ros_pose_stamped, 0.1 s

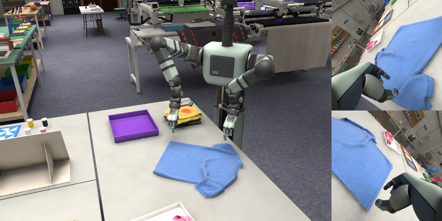R 447 -150 102, 0 0 -100, 99 17 0, 18, tips 12 18 104, 13 60 105, 6 36 63, -8 34 55. L 388 132 100, 0 0 -100, -100 -5 0, 18, tips 13 -18 104, 13 -60 105, 5 -36 62, -8 -34 56. Base. Camera 1678 497 893, -78 -44 -44, -48 88 -3
right_pose: {position: {x: 0.4473, y: -0.1504, z: 0.1025}, orientation: {x: -0.646, y: -0.764, z: 0.001, w: 0.002}}
right_gripper: {position: 0.0178}
right_thumb: {thumb_x: 0.0123, thumb_y: 0.0179, thumb_z: 0.1042}
right_index: {index_x: 0.0129, index_y: 0.0602, index_z: 0.1054}
right_middle: {middle_x: 0.0056, middle_y: 0.0365, middle_z: 0.0625}
right_ring: {ring_x: -0.0083, ring_y: 0.0338, ring_z: 0.0555}
left_pose: {position: {x: 0.3883, y: 0.1324, z: 0.1005}, orientation: {x: 0.724, y: -0.690, z: 0.002, w: 0.000}}
left_gripper: {position: 0.0177}
left_thumb: {thumb_x: 0.0129, thumb_y: -0.0179, thumb_z: 0.1043}
left_index: {index_x: 0.0129, index_y: -0.0601, index_z: 0.1055}
left_middle: {middle_x: 0.0055, middle_y: -0.0364, middle_z: 0.0623}
left_ring: {ring_x: -0.0082, ring_y: -0.0340, ring_z: 0.0557}
base: {forward: 0.0000, left: 0.0000, turn_left: 0.000}

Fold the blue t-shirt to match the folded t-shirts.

right_pose: {position: {x: 0.4466, y: -0.1546, z: 0.0845}, orientation: {x: -0.649, y: -0.761, z: 0.001, w: 0.000}}
right_gripper: {position: 0.0176}
right_thumb: {thumb_x: 0.0125, thumb_y: 0.0177, thumb_z: 0.1042}
right_index: {index_x: 0.0129, index_y: 0.0600, index_z: 0.1053}
right_middle: {middle_x: 0.0056, middle_y: 0.0364, middle_z: 0.0626}
right_ring: {ring_x: -0.0083, ring_y: 0.0338, ring_z: 0.0556}
left_pose: {position: {x: 0.3667, y: 0.1306, z: 0.0818}, orientation: {x: 0.724, y: -0.689, z: 0.002, w: 0.000}}
left_thumb: {thumb_x: 0.0128, thumb_y: -0.0184, thumb_z: 0.1042}
left_index: {index_x: 0.0129, index_y: -0.0602, index_z: 0.1054}
left_middle: {middle_x: 0.0055, middle_y: -0.0365, middle_z: 0.0617}
left_ring: {ring_x: -0.0082, ring_y: -0.0340, ring_z: 0.0558}
